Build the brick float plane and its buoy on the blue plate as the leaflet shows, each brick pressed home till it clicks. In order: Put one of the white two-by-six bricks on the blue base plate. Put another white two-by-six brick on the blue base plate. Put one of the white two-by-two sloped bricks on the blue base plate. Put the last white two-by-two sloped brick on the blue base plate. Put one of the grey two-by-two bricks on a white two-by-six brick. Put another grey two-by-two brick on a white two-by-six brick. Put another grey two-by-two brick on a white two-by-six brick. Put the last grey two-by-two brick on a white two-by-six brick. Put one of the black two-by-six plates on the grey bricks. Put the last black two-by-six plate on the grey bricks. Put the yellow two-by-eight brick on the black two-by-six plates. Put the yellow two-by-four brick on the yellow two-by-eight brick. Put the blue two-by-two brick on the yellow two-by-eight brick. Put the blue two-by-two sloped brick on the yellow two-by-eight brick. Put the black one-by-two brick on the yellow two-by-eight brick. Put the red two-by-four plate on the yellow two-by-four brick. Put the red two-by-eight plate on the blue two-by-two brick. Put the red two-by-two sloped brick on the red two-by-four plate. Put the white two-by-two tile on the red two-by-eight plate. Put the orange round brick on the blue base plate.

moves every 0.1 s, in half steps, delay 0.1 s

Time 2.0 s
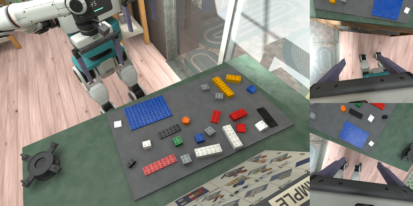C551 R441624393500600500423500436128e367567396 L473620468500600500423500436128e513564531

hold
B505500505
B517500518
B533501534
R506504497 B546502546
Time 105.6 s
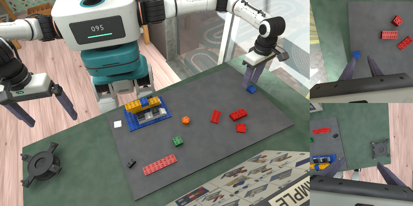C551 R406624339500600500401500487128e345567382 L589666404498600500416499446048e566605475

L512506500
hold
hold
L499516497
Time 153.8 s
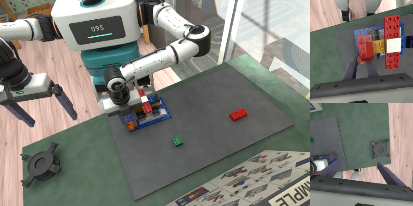C551 R406624339500600500401500487128e345567382 L458672361500600500594500534030e525598394

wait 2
L501502503
L499506506500502500500
L499510506
L501508503
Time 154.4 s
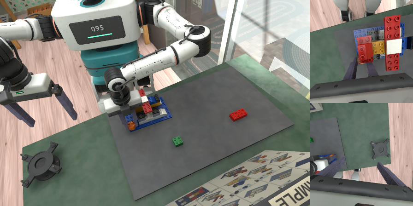C551 R406624339500600500401500487128e345567382 L458672362500600500594500534030e526599394

L500506500
hold
hold
L500516500
L500526500
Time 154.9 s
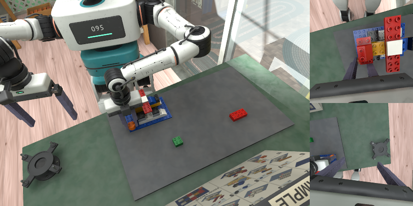C551 R406624339500600500401500487128e345567382 L458673362500600500594500534030e526599394

L500524500
hold
hold
L502512501
L502502501502500501510
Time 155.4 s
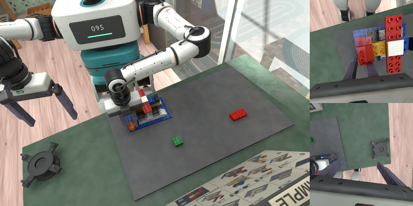C551 R406624339500600500401500487128e345567382 L458674362500600499594500534030e526599394

L500500500502500501509
L500500500500500500500
hold
L500496500
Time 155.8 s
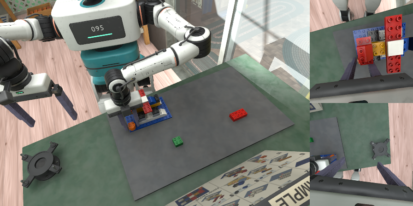C551 R406624339500600500401500487128e345567382 L458674362500600500594500534039e526600394

L500480500
L500456500
L500426500e503460504
L500402500e495444504
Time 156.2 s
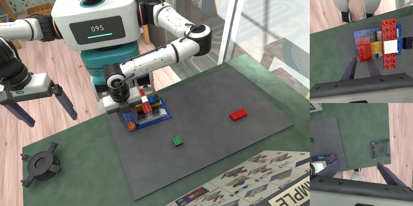C551 R406624339500600500401500487128e345567382 L458667362500600500594500534039e526597394

L502390505
L504390514500500500531
L513392539
L521404566
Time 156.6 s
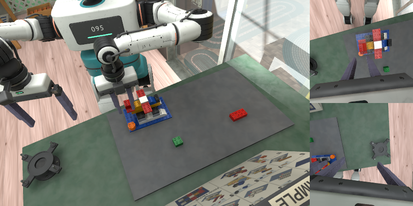C551 R406624339500600500401500487128e345567382 L459643364500600499594501534039e526586396

L521434566503500499500e526462528
L515466552
L508488527
hold
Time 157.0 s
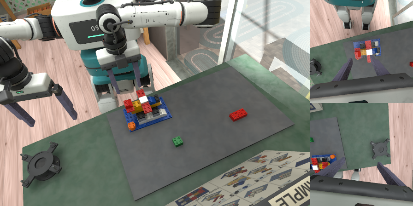C551 R406624339500600500401500487128e345567382 L463630377500600499594501534070e532578402

hold
hold
hold
hold
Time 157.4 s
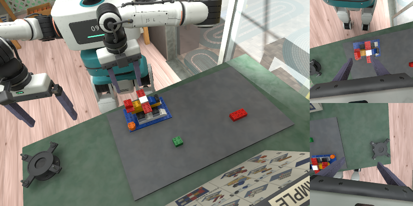C551 R406624339500600500401500487128e345567381 L463630377500600500594500534070e532578402

hold
hold
hold
hold
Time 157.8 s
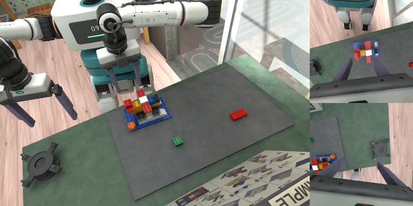C551 R406624339500600500401500487128e345567381 L463631377500600500594500534070e532578402

hold
hold
hold
hold
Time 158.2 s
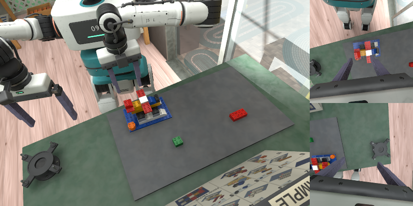C551 R406624339500600500401500487128e345567381 L463631377500600500594500534070e532578402

done
